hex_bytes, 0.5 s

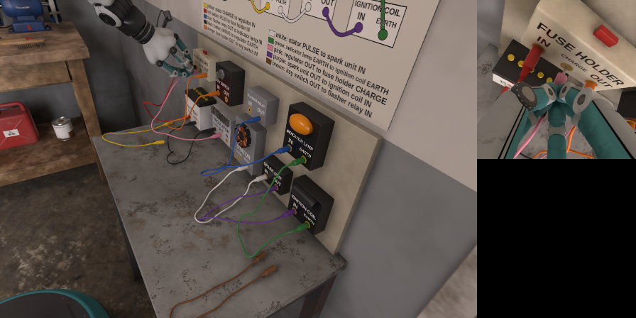R -138 324 886, 62 70 35, 28 22 -93, 5, tips 0 -9 148, 7 -1 148, 5 10 148, -7 10 146, -11 -5 146. Base. Camera 553, 3 59 80, 100 -5 0

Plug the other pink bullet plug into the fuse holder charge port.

81F7F4802800800800FFF800800800800800800800800800800800800800800800800800800
